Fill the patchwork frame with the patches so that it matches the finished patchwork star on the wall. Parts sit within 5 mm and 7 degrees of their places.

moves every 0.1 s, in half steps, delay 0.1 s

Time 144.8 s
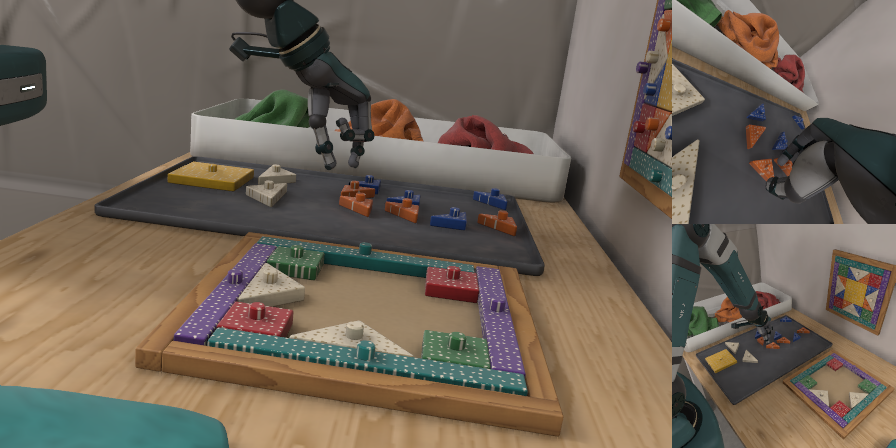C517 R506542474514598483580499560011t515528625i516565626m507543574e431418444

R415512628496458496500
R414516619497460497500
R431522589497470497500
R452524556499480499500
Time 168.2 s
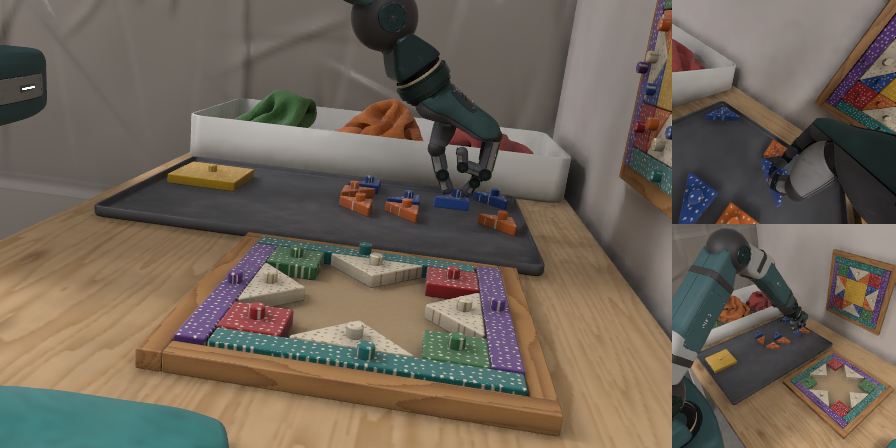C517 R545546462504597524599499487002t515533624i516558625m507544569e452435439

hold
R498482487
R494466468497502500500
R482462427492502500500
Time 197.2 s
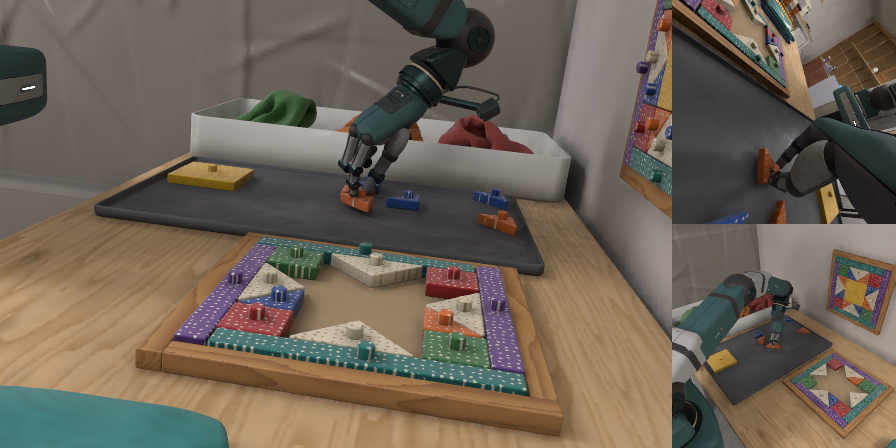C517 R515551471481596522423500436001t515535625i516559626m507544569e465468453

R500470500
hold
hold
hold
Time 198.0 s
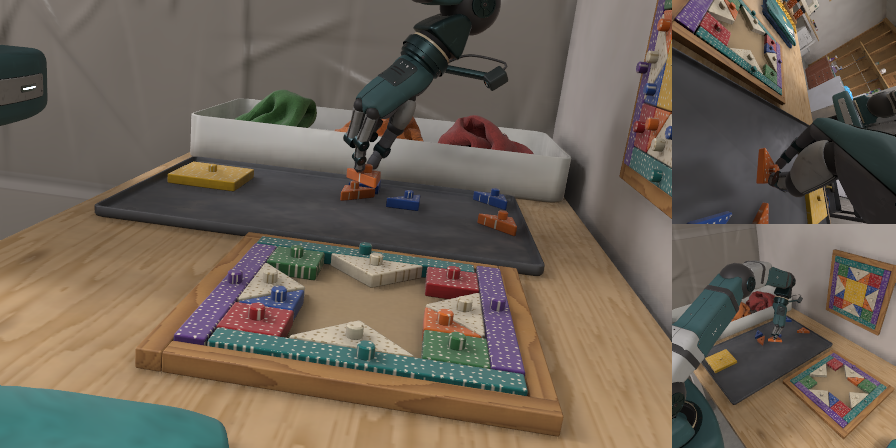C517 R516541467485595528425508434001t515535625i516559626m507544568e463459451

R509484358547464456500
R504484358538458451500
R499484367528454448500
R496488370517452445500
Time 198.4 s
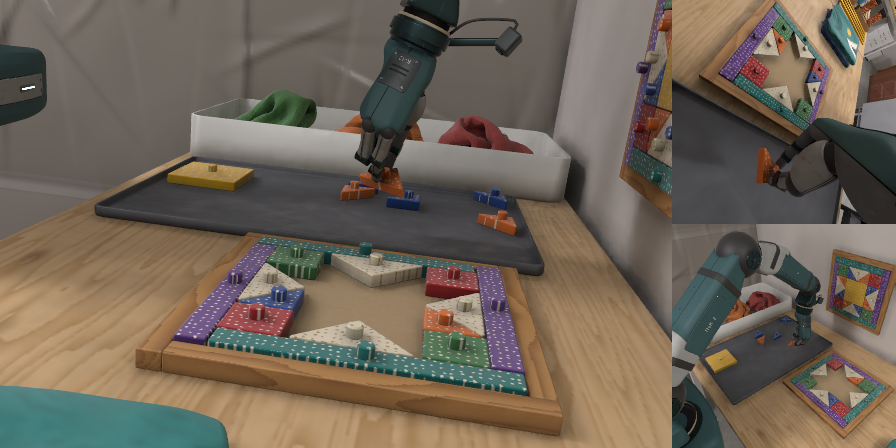C517 R518537439500584555454548426001t515535625i516559626m507544568e453436432

R487494370504450445500
R478502369494448446500
R469504367483448447500
R462504366470448449500
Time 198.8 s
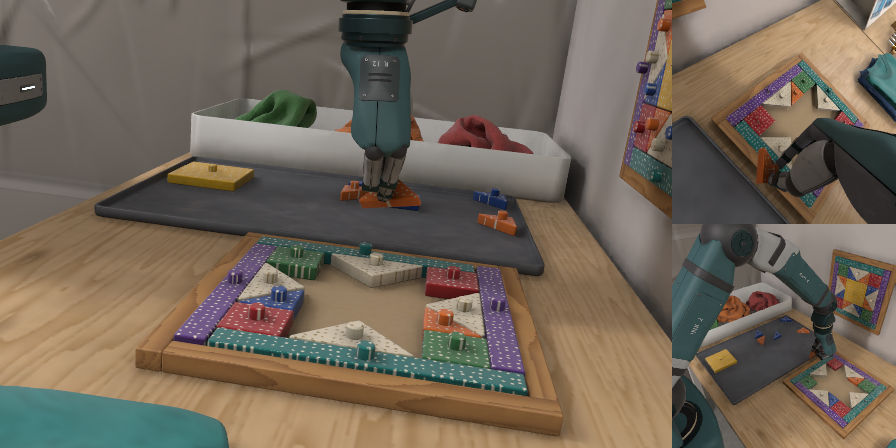C517 R516537412510580559504558419001t515535625i516559626m507544568e440423419

R456502369459446453500
R451504375451448459500
R445506378443454465500
R445514391441462473500
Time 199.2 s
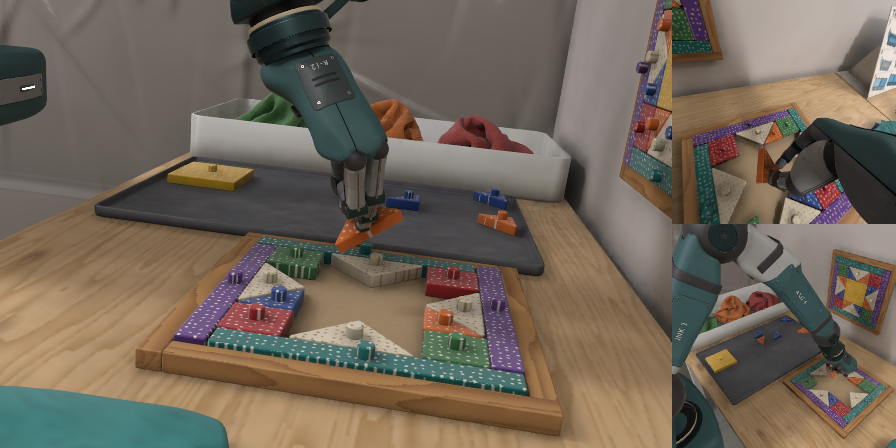C517 R508538386519590539550525417001t515535625i516559626m507544568e429417411

R462536428460476485500
R487560467481490494500
R504556493
R509538502499498499500
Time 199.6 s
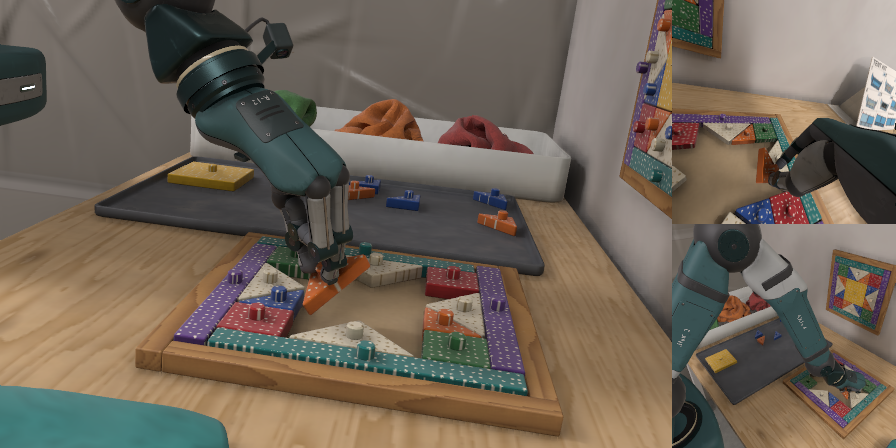C517 R502546373524595520563500423001t515535625i516559626m507544568e429419404

R512520508500496500500
R516516509500496500500
R515518511500496500500
R512518511
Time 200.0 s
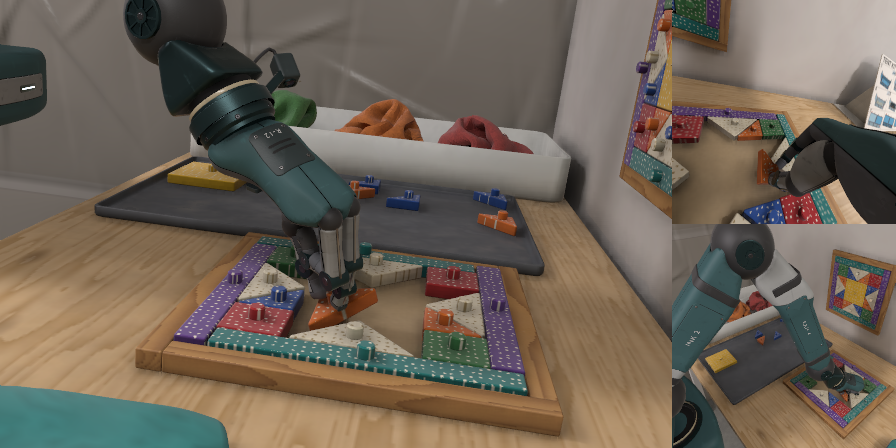C517 R505550374523595520565500424000t515536625i516558626m507544568e434423402

R506510508500498500500t500505499i501495498
R503504503
hold
hold
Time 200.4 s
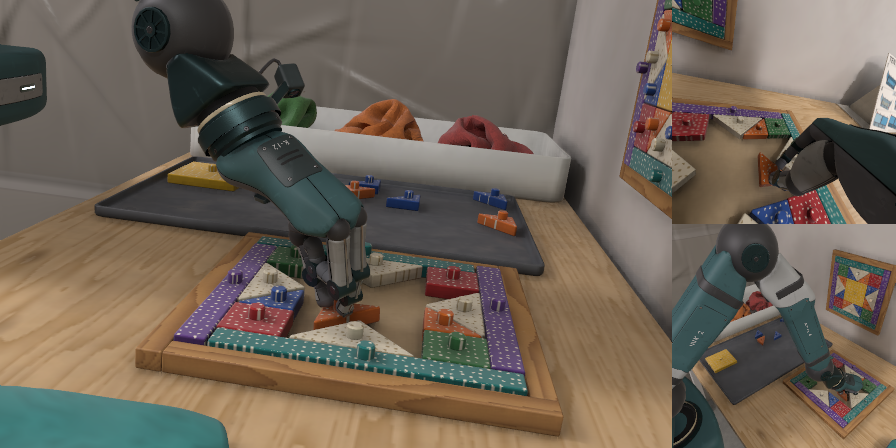C517 R506552376523595520566500425000t515536625i516557625m507544568e436425402

R497500500493488507500
R491498498487478515500
R482496487488484513500
R476496473493494507500
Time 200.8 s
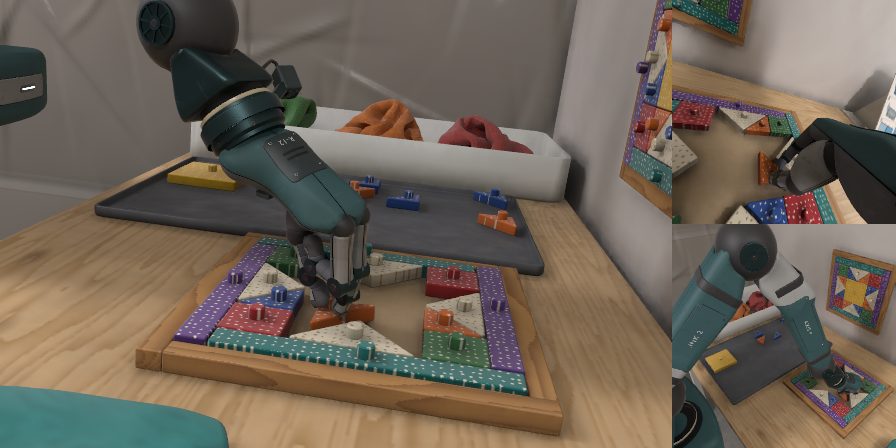C517 R505552375515597516573500431000t515537625i517557625m507544568e436424403

R476500470497502503500
R482502475499504501500
R489502485500504500500
hold
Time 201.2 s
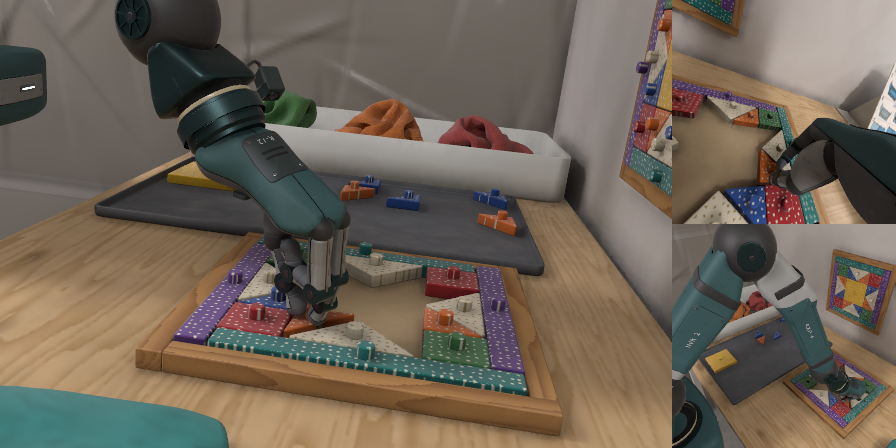C517 R500552370513598514572500430000t515539624i517555624m507544568e434423401

Rt500502499i499500500
Rt500503501i500500502m499500506
Rt500493501i499509502m500500503
Rt500490500i499509500m500500502
Rt500488499m500500502
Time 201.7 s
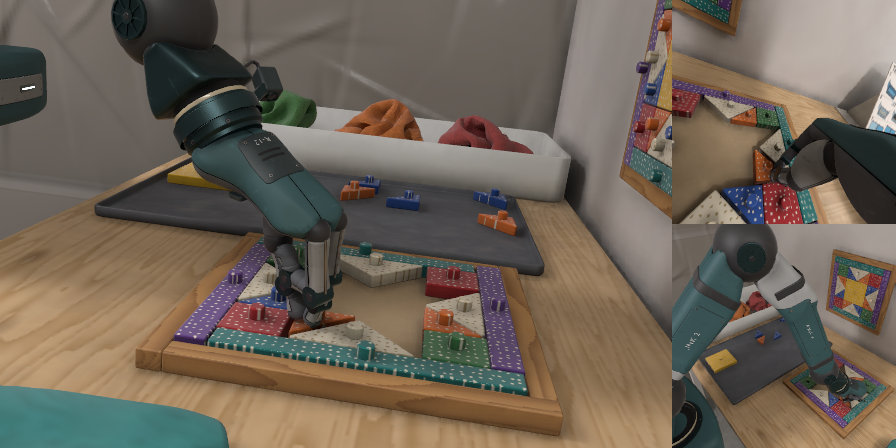C517 R500552370513598514571500430000t515540625i516556626m506544572e434423400

Rt499493500
Rt499494500
Rm500500501
hold
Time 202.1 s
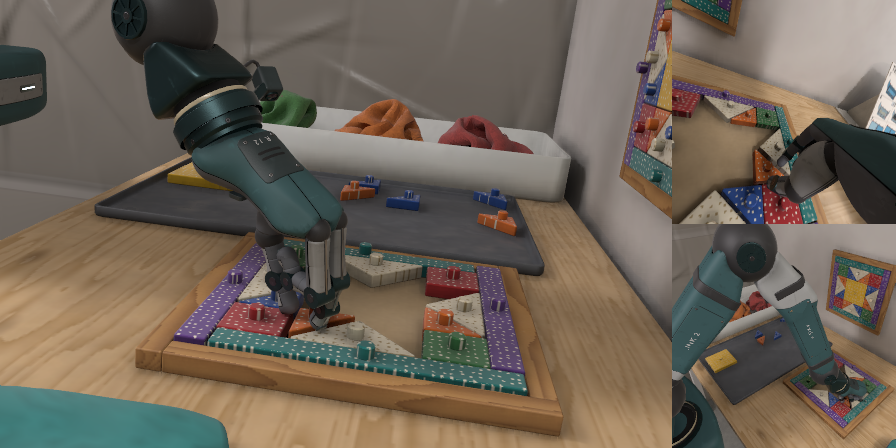C517 R500552370513598514571500430008t515530624i516563625m506544574e434423400

Rt500499501
hold
Rt500500501
hold
R500498500t500498500i499502500
R501484501499498499500
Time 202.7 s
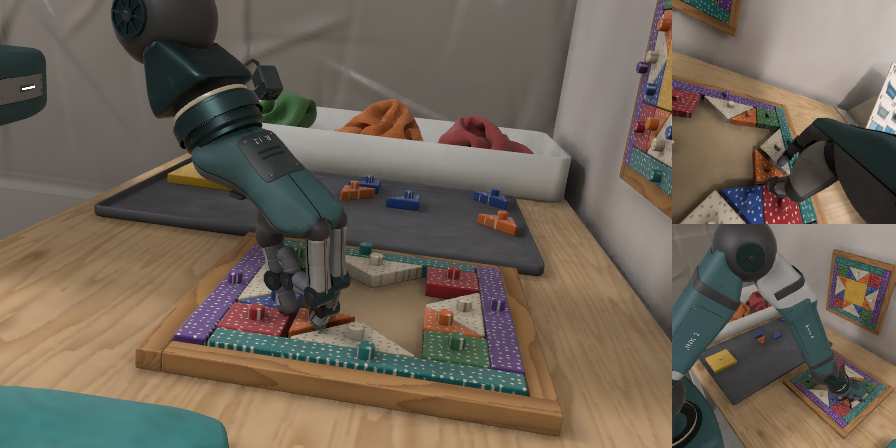C517 R500552370513598514571501430009t515529625i515563625m506544574e434423400

R506468503496494502500t500499500
R510472509488476508500
R517486518479460514500t500501500
R518498516477460514500
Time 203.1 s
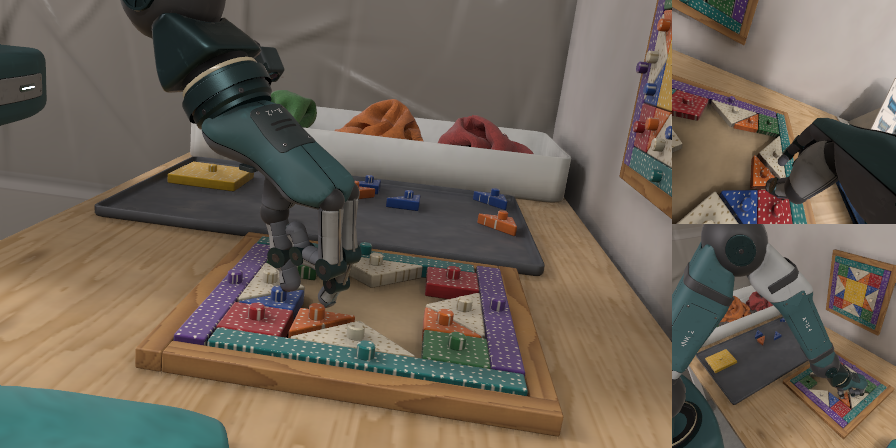C517 R501547371509599509579499438011t515527625i515565625m506544574e431421403

R513500512482468511500
R507500507490482505500
hold
R501500501500500500500
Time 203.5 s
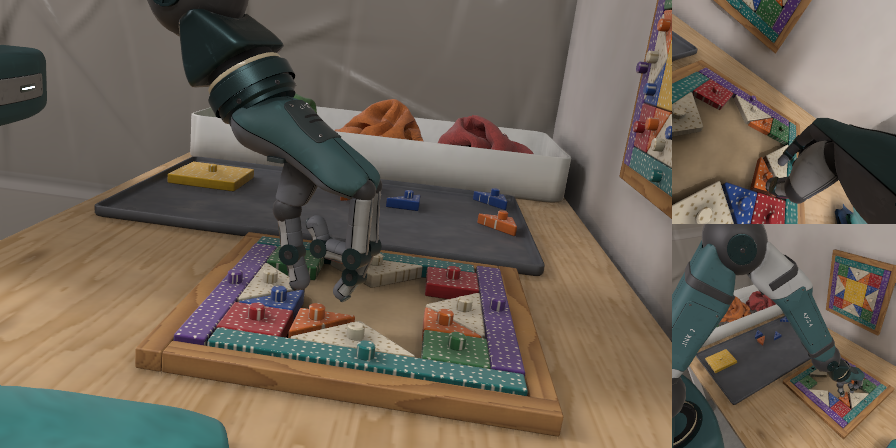C517 R503547372502600499589498455011t515528625i515565625m506544574e432421404

hold
R500502500
R500512500
R500524500
R499524501
R497518503
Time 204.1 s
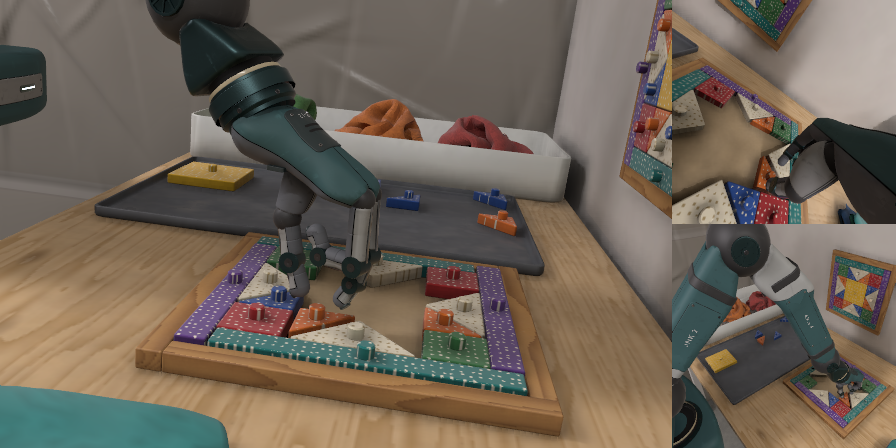C517 R503550372502600499589498455011t515528625i515565625m506544574e434422403

hold
R500502500
hold
Rt500506500i500496501
hold
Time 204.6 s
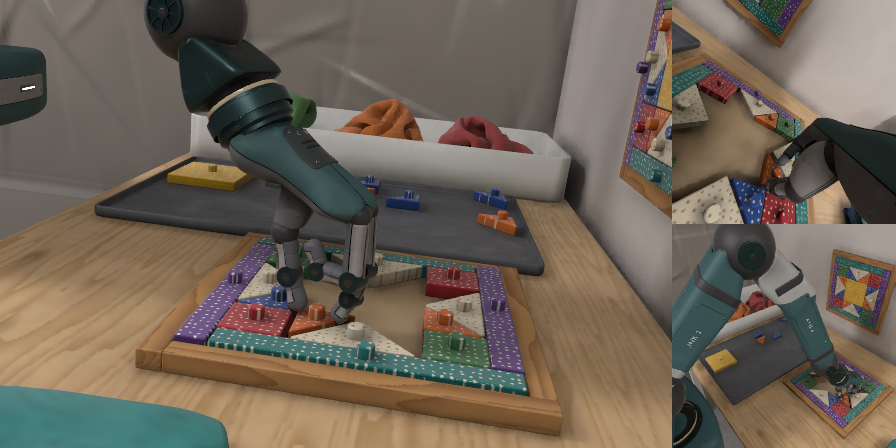C517 R503552373502600499589498455011t515528625i515565625m506544574e435424403

Rt500506500i501494500
Rt500506500i501492500
Rt500505500i501493500
Rt501504498i501496498m500500499
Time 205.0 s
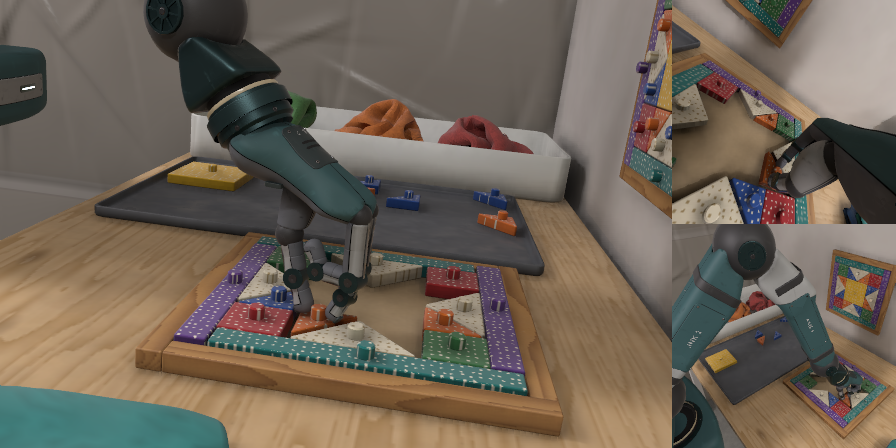C517 R503552373502600499589498455002t515534625i516560626m506544574e435424403

Rt501504498i501495497m500500497
hold
Ri500496499m500500497
Rm500500497
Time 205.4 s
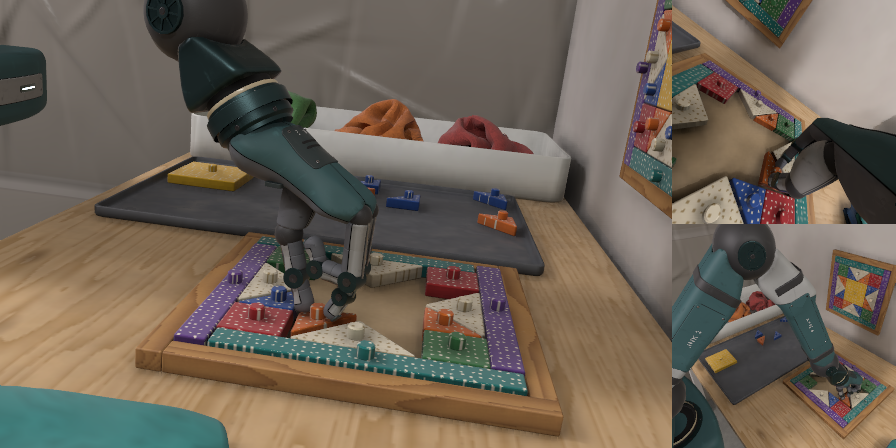C517 R503552373502600499589498455002t515534625i516558625m506544572e435424403

hold
hold
R497500494500502500500
R494500489
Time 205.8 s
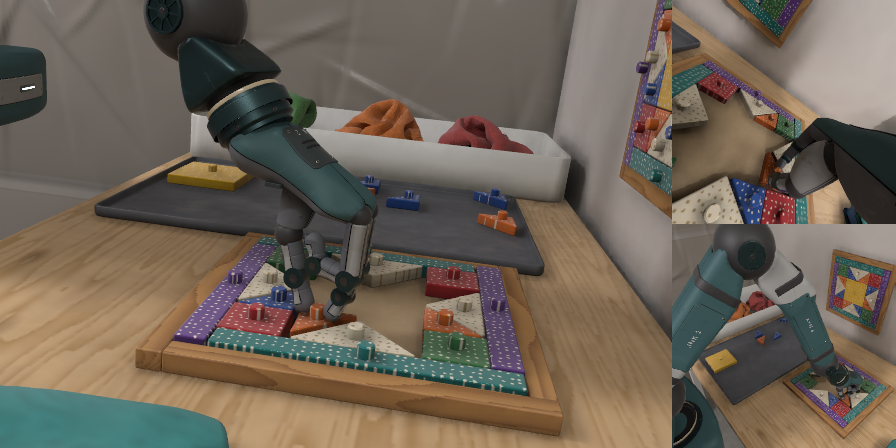C517 R503552373502600499589498455002t515534624i516558626m506544569e435424403

R494500489500502500500
hold
hold
hold
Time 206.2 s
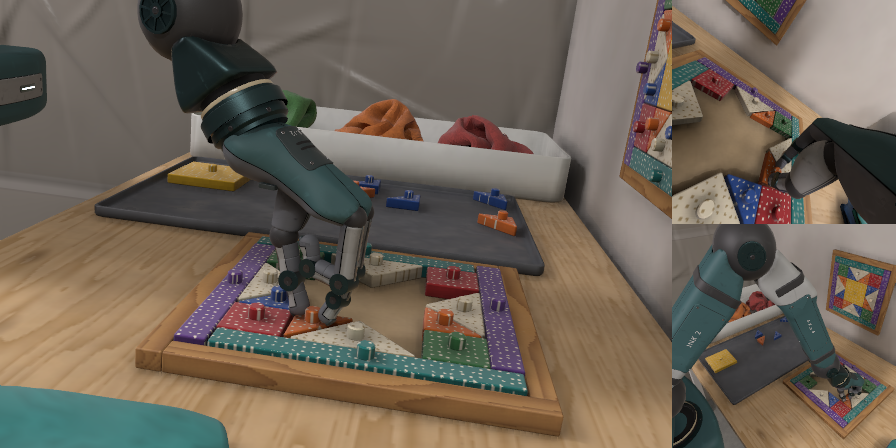C517 R502552371502600499588498453001t515534624i516558626m506544569e435424402

Rt500502499i500498499
Rt500499500i500499500
Rt500498500i500502500
Rt500496500i499504500
Ri499505500
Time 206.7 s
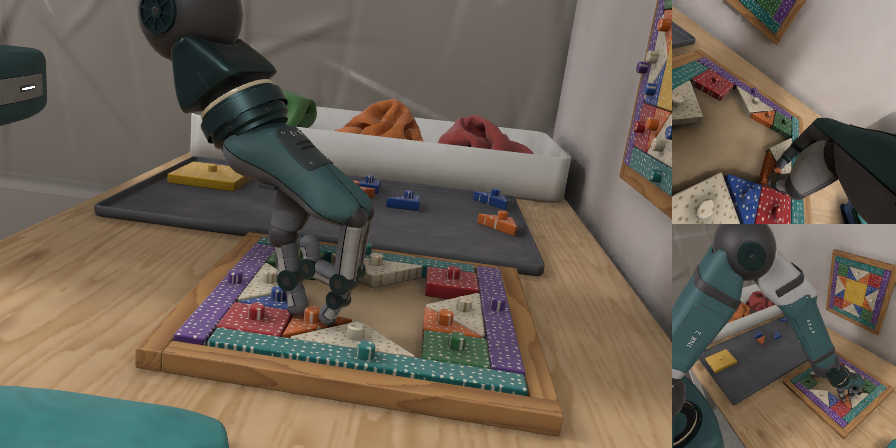C517 R502552371502600499588498453003t515533625i516559626m506544569e435424402

Rt500498500m500500501
Ri500502500m500500502
Rm500499503
Rm500500502
Rm500500502
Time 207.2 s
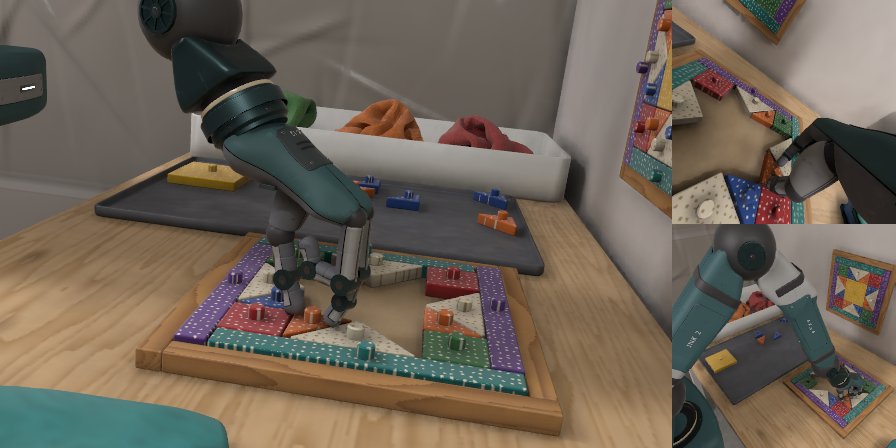C517 R502552371502600499588498453008t515530624i515564626m507543572e435424402

Rt500501500m500500502
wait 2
R503478500t500498500i500501500
R512458505
R545456527501494499500
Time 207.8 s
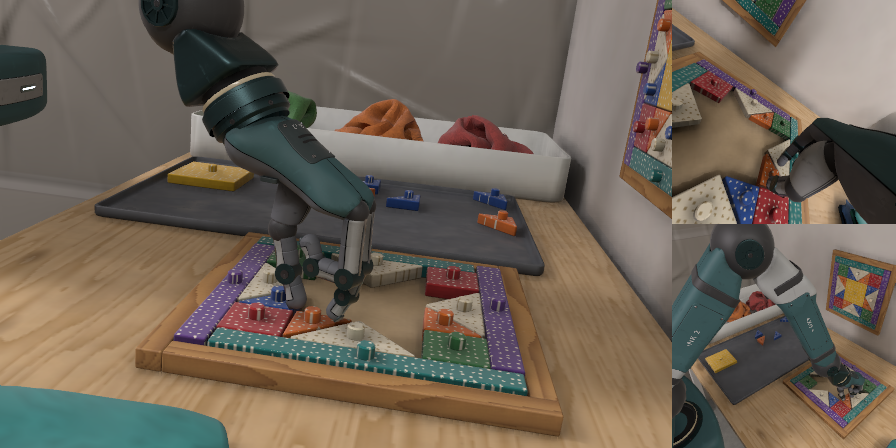C517 R502551371502600499588498453008t515530624i515564626m507543574e434423402

R578470554504488498500
R596482576504484498500
R597486590506484497500
R593488600506484497500
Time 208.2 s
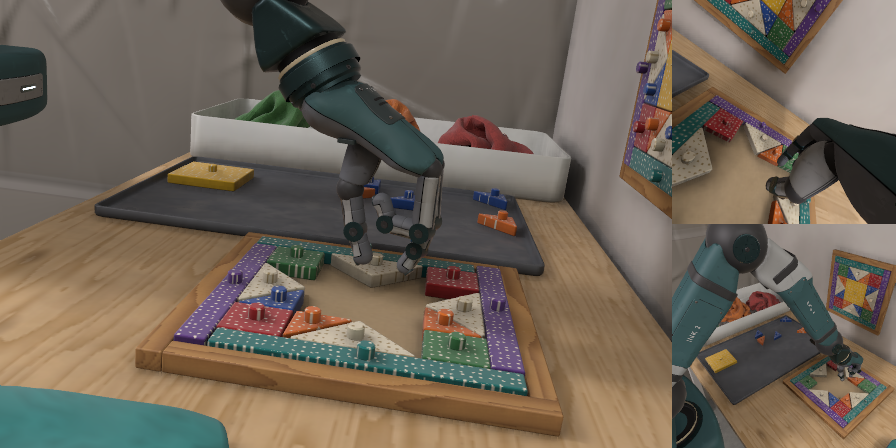C517 R516544380502600502592498460010t515528624i515565626m507543574e436422408

R591492606506484497500
R585494609506484497500
R581496610507486498500
R575498614507486498500
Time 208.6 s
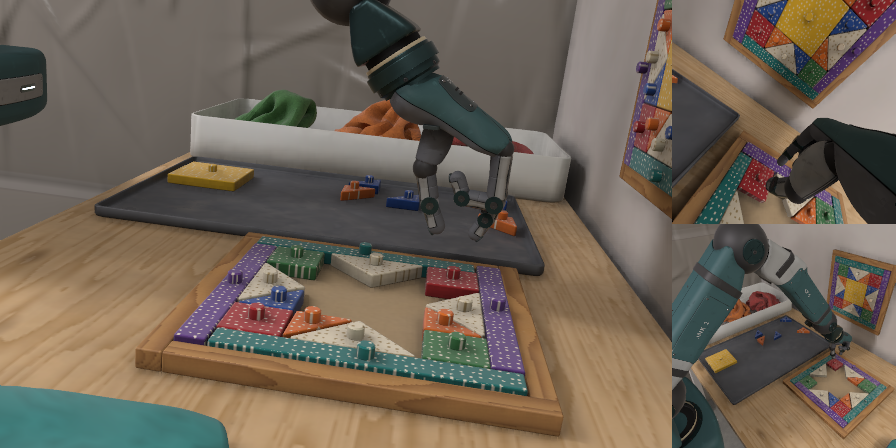C517 R536541404503600506596499472010t515528624i515565626m507543574e443426415

R570504617506486497500
R564508620506486497500
R559512623506486497500
R553514626507486498500
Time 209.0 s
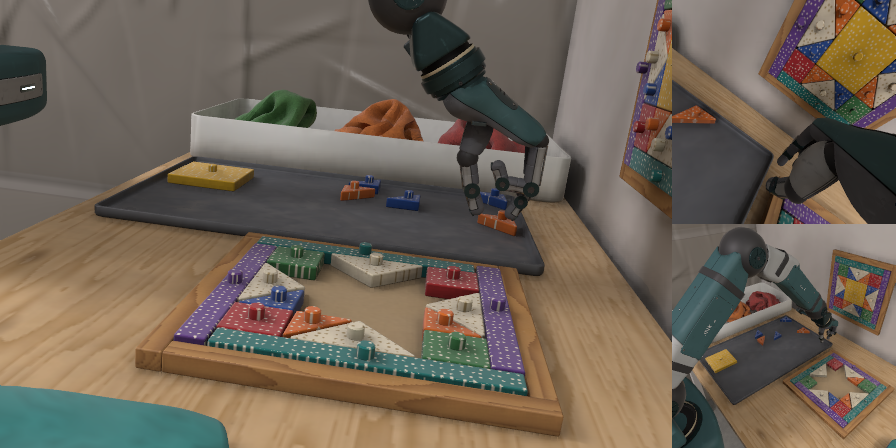C517 R550542427503599511598499482010t515528624i515565626m507543574e451433424

R546514628506486500500
R539514630506486500500
R535514623504486498500
R523516594504490498500
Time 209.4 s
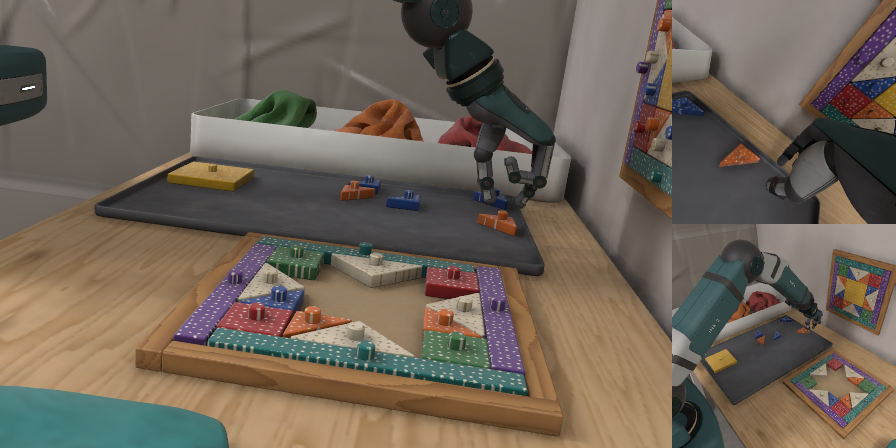C517 R558545453501599515600500492010t515528624i515565626m507543574e457441434

R514516559
R506510527501498499500
R502504510
hold
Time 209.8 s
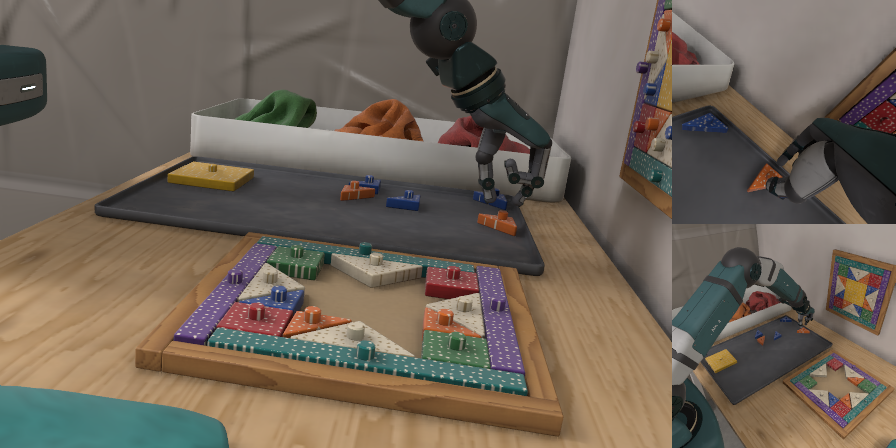C517 R561548464501599516600499496010t515528624i515565626m507543574e460447440

hold
R500512500
R503524500
R503526500
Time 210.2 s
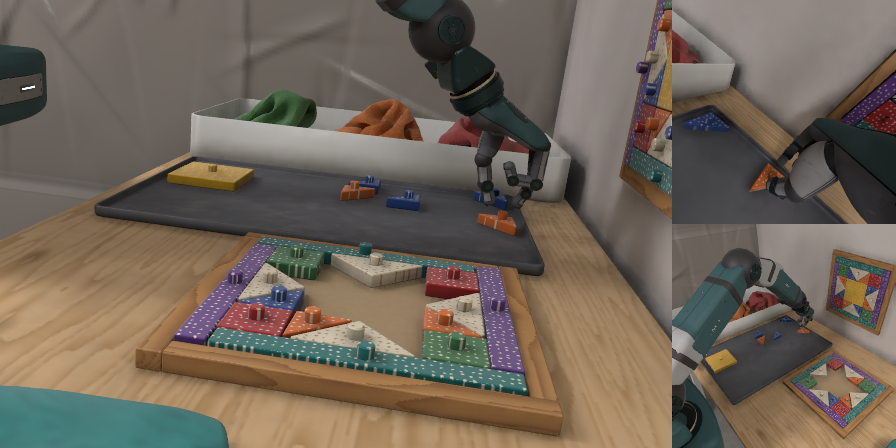C517 R561550464502599516600499496010t515528624i515565626m507543574e460447440

R501518501
R500508500
hold
hold
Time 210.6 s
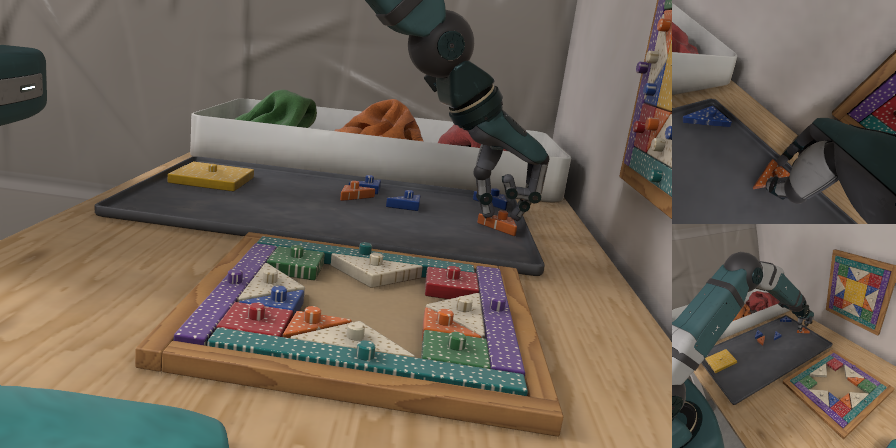C517 R562553464502599517600499496010t515528624i515565626m507543574e461450440

Rt500506500i500494500
hold
Rt500506500i501493500
Rt500503500i501493500
Rt500503499i501495498m500500499
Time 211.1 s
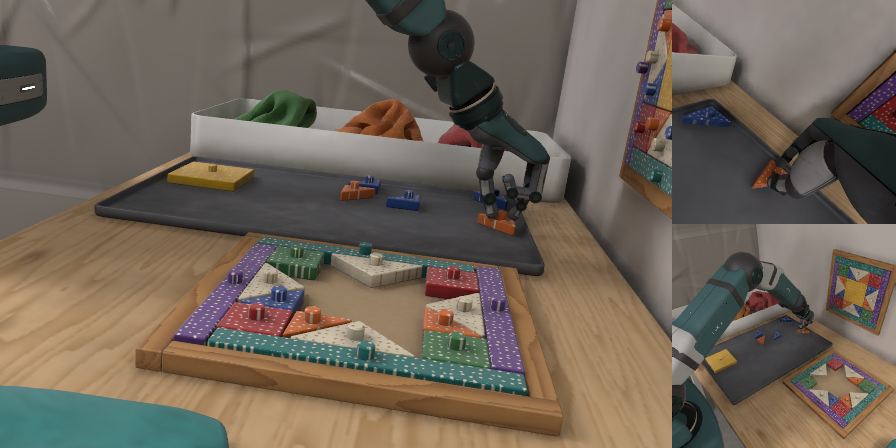C517 R562553464502599517600499496004t515533625i515560626m507543574e461450440

Rt501504498i501495497m500500497
hold
R500500500t500504499m500500497
R500494500t500504499i500496499m500500497
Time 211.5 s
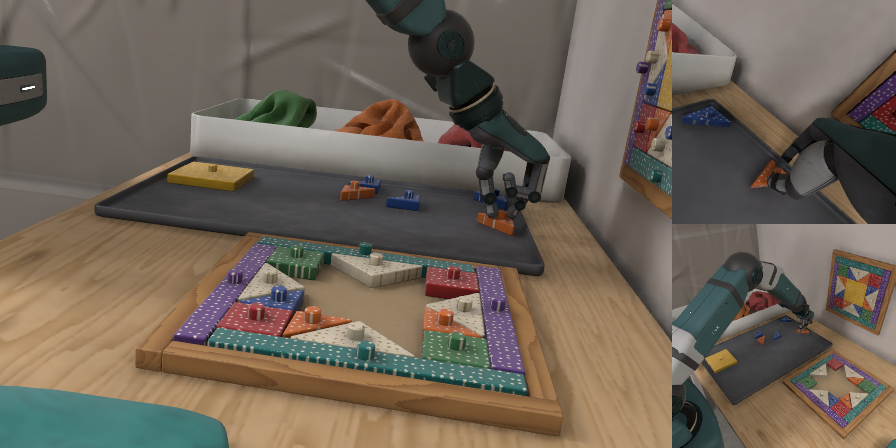C517 R562553464502599517600499496002t516533624i516558625m507543572e461450440

R501486499
R501474499
R501462501
R500466503
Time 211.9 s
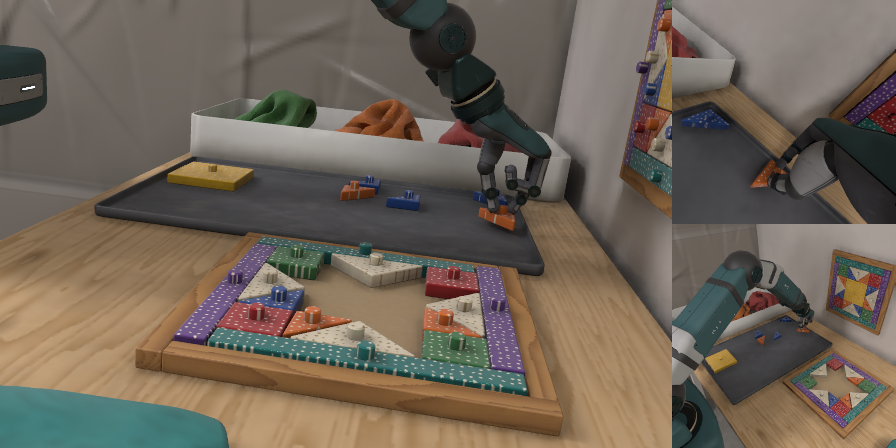C517 R562550464502599516600499496002t516533624i516557625m507544569e461448440

R499480501
R500496500
hold
hold
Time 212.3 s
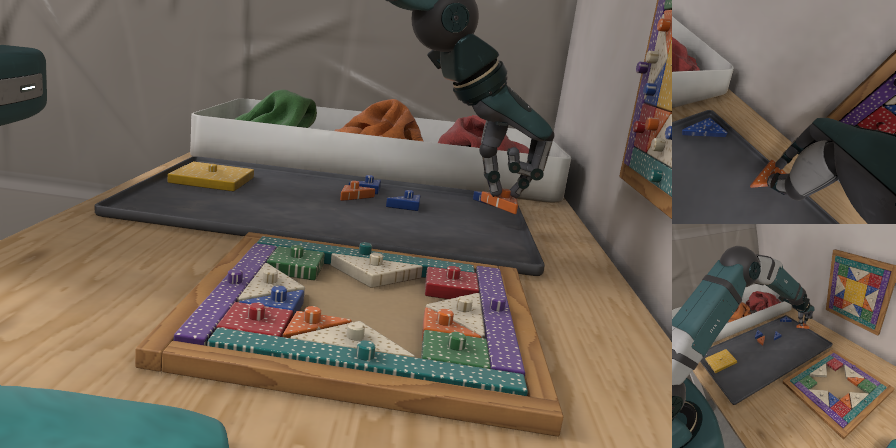C517 R562545464502599517600499496002t516533624i516557625m507544569e459446440

R494482489
R486466471496500499500
R470464435491498498500
R452478401486496498500
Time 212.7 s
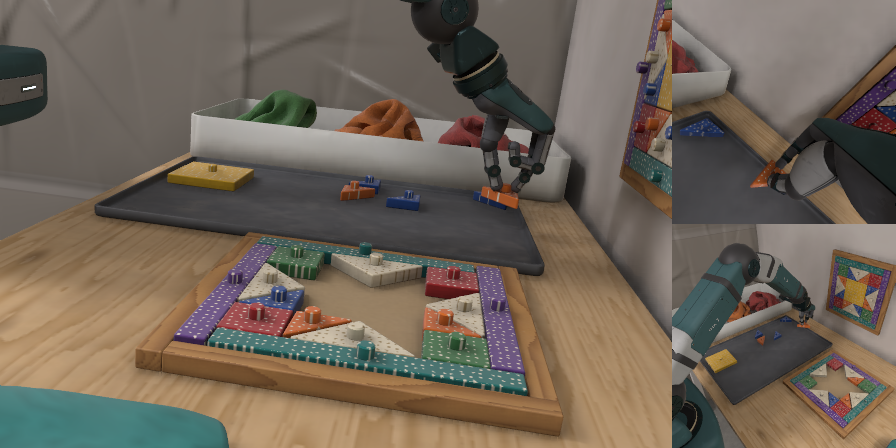C517 R561542462502599516600498496002t516533624i516557625m507544569e458443439

R437486384483496498500
R429490385482496500500
R425492386482496500500
R423496385480496501500
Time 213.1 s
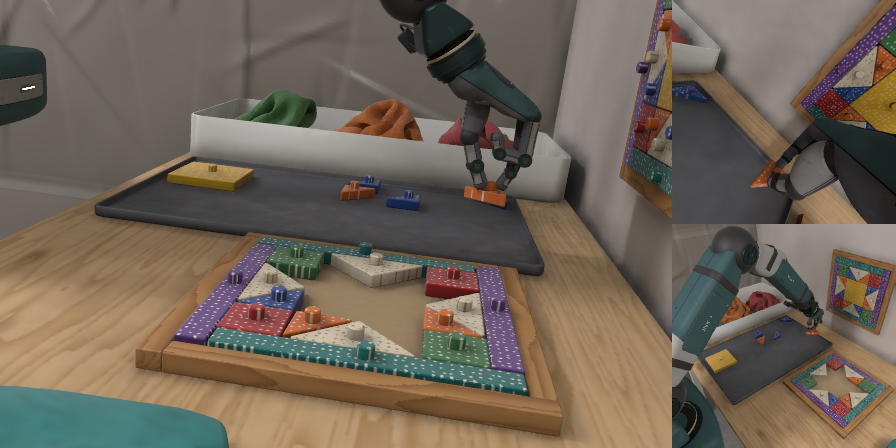C517 R551539443504600506600496499002t516533624i516557625m507544569e450432430

R416498387480496501500
R406500392479494503500
R398502401479494503500
R395506408479494503500
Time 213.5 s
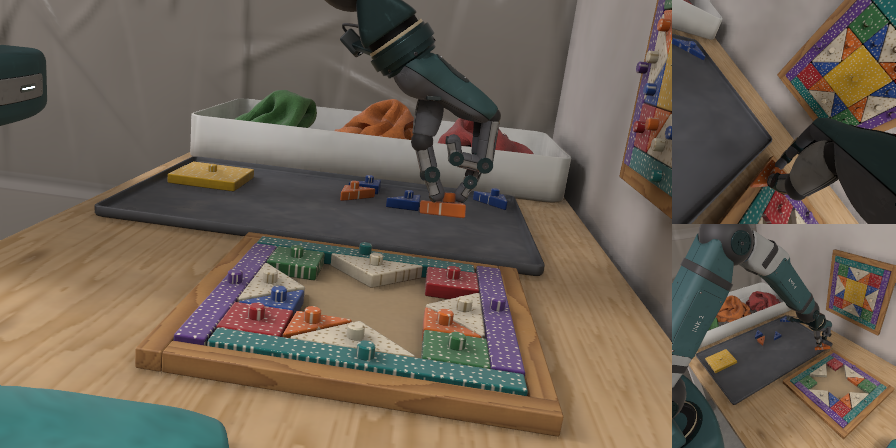C517 R532538417505599491600496503002t515533624i516557625m507544569e440423423

R394512415479494503500
R397518426479494505500
R422536449485496505500
R455554470
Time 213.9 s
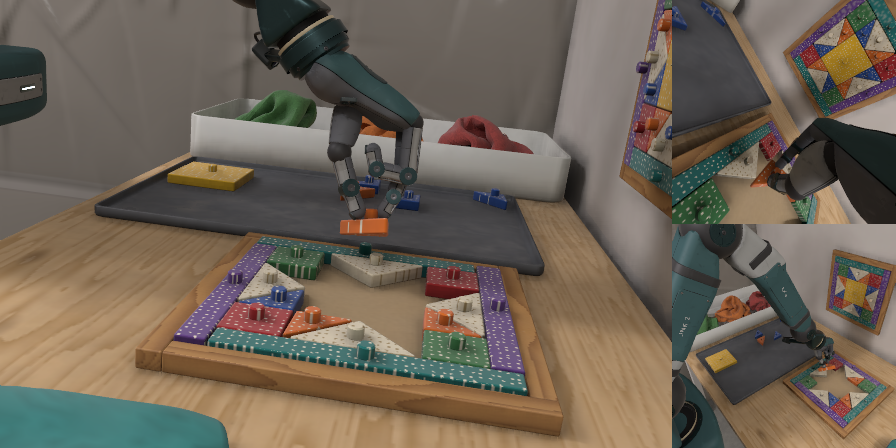C517 R511540400504597477600497507002t515533624i516557625m507544569e430417417

R481556483
R494544486499502501500
R496528483
R498518482500504500500
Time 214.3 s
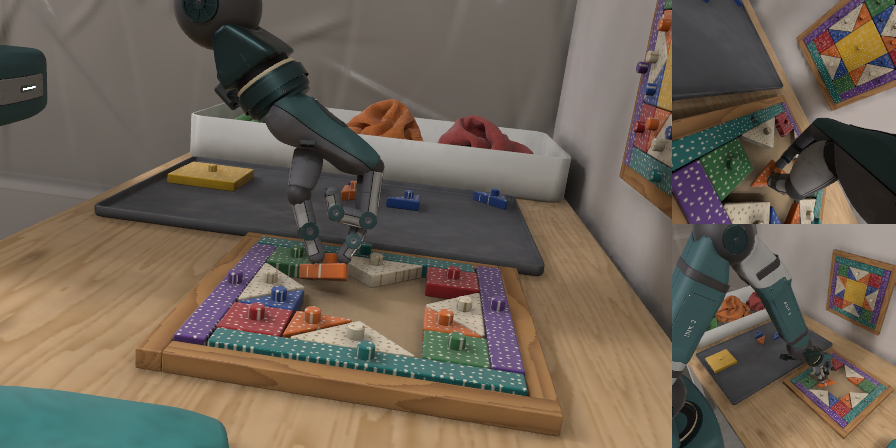C517 R505550396503596473600499508002t515533624i516557625m507544569e435420414

R490510493
R481506507500500500500
R483504509
R492504503
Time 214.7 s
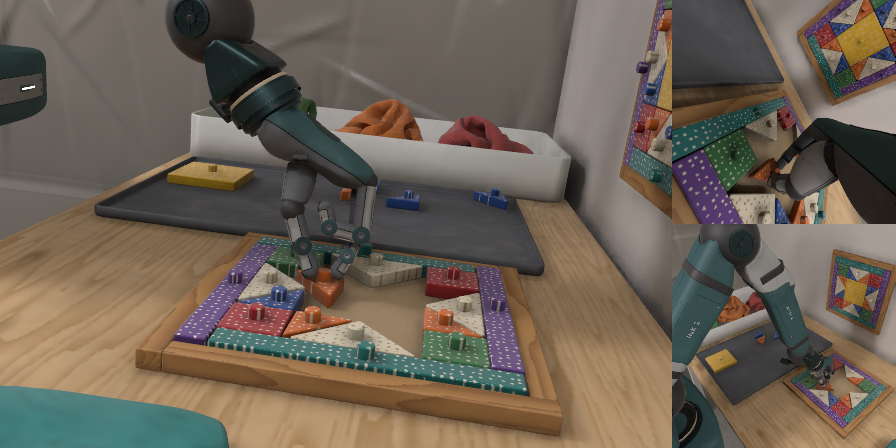C517 R503552394503596473600499506002t516533624i516557625m507544569e436421413

hold
hold
R486502509492488500500
R474500517482478500500
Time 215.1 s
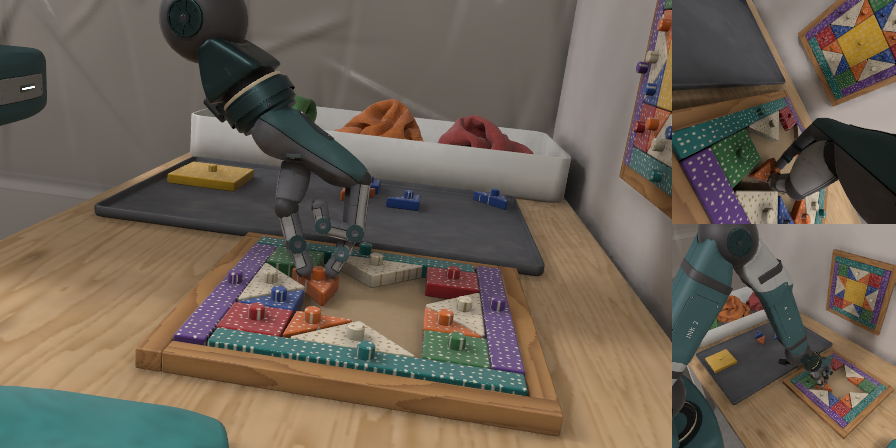C517 R503552395503596473600498506002t516533624i516558625m507544569e436421413

R470502521483478498500t499504499m500500499
R477504517489486498500
R486504509494492500500
hold
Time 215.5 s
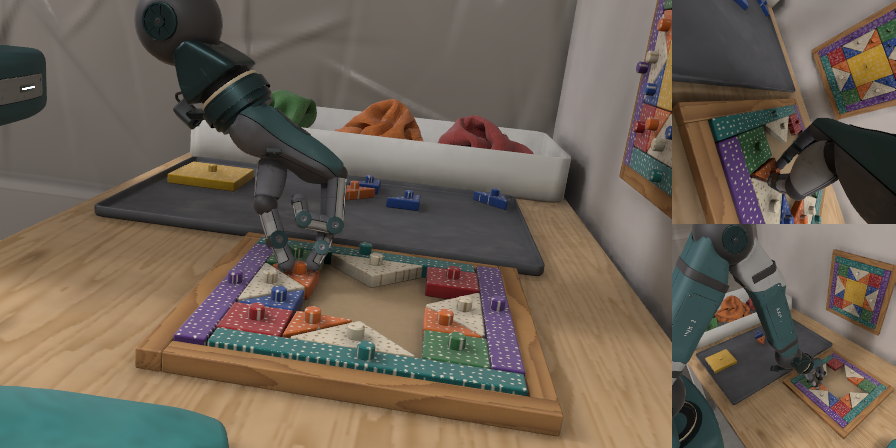C517 R498552398509593464598498520002t515533624i516558625m507544568e435420415

hold
R499504501
Rt500502499i501496499
Rt500501500i500499500
Rt500499500i500501500
Rt500497500i500504500
Rt500495500i500505500
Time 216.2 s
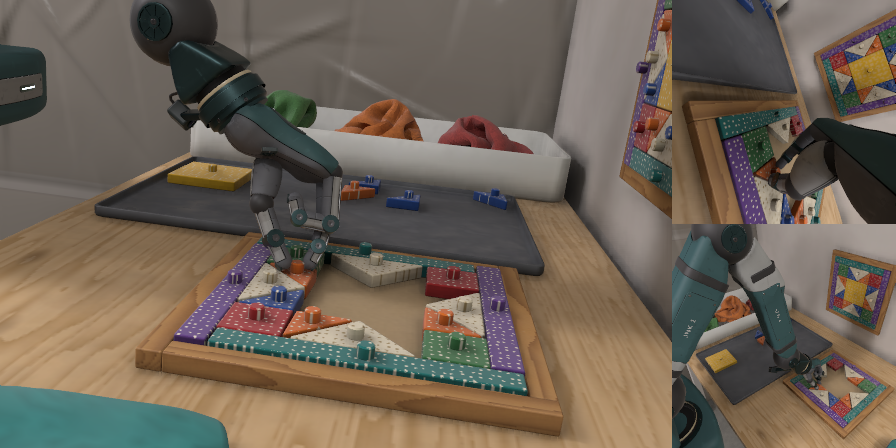C517 R497552398509593463598499521002t515534624i516559625m507544568e435420415

hold
hold
Rt500497500i499503500
hold
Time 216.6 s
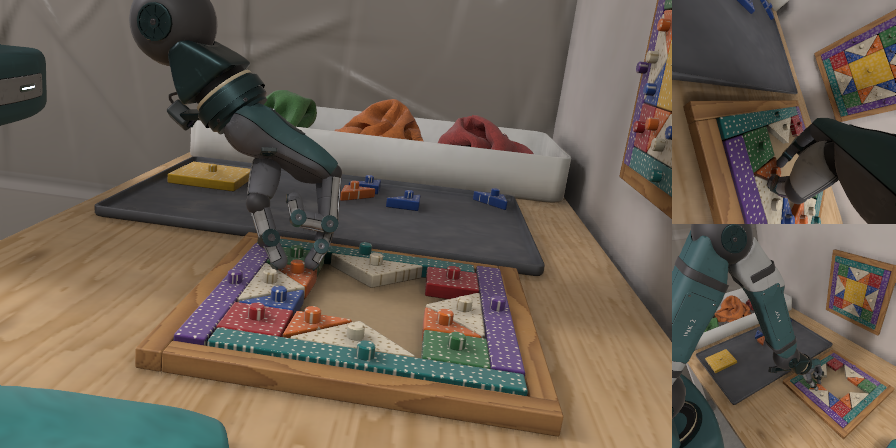C517 R497552398509593463598499521006t515531624i516561625m507544568e435420415

Rt501497501i499503501
Ri499503501
hold
hold
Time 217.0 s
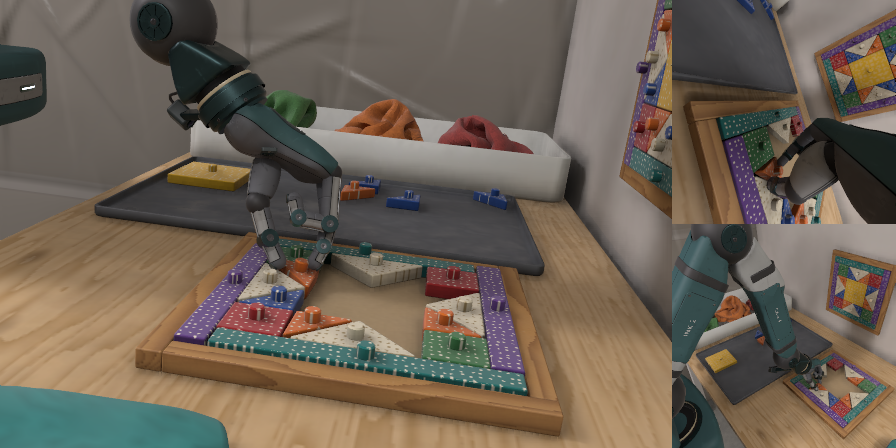C517 R497552398509593463598499521009t514529624i515564626m507544568e435420415

hold
hold
R500490500i500499500
R500480500t502498501
